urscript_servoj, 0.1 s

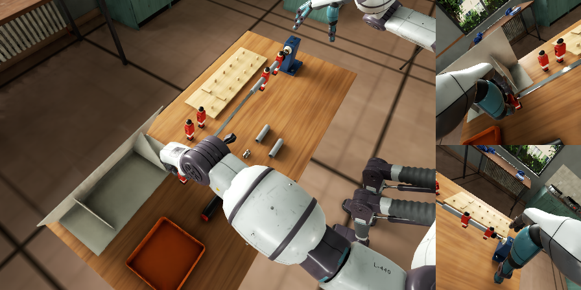R joints 112 32 -47 120 56 -116 63, 689 -75 1064, 0 0 -100, 100 0 0, 119, tips 21 -14 152, 30 130 154, 6 130 155. L joints -20 103 56 87 92 -53 9, 780 631 937, 1 0 -100, -100 0 -1, 18, tips 21 -35 153, 34 -74 155, 9 -74 155. Torso joints 288. Camera 502 851 1619, 30 -45 -84, -82 -57 1
servoj([1.9581, 0.5654, -0.8239, 2.0871, 0.9776, -2.0189, 1.1005]) # right
rq_move(0) # right
set_thumb([0.021, -0.014, 0.152]) # right
set_index([0.030, 0.130, 0.154]) # right
set_middle([0.006, 0.130, 0.155]) # right
servoj([-0.3466, 1.7936, 0.9741, 1.5120, 1.5985, -0.9248, 0.1628]) # left
rq_move(216) # left
set_thumb([0.021, -0.035, 0.153]) # left
set_index([0.034, -0.074, 0.155]) # left
set_middle([0.009, -0.074, 0.155]) # left
set_torso([0.288])

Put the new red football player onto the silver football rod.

servoj([-0.3434, 1.7906, 0.9731, 1.5217, 1.5926, -0.9267, 0.1709]) # left
rq_move(248) # left
set_thumb([0.023, -0.058, 0.147]) # left
set_index([0.032, -0.061, 0.151]) # left
set_middle([0.008, -0.063, 0.149]) # left
